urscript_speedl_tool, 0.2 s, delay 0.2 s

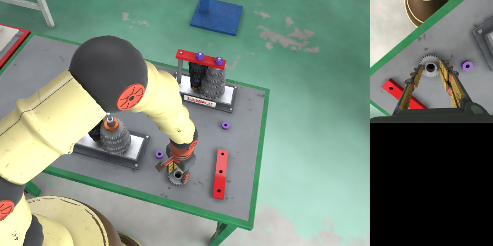R 45 971 392, -1 100 0, -67 0 74, 49. Base. Camera 1007, 6 85 53, 100 -7 0

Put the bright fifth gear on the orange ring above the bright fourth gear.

speedl(in_tool([0.000, 0.000, 0.000, 0.00, 0.00, 0.00]), a=5)
rq_move(207)
set_base([0.000, 0.000, 0.00])
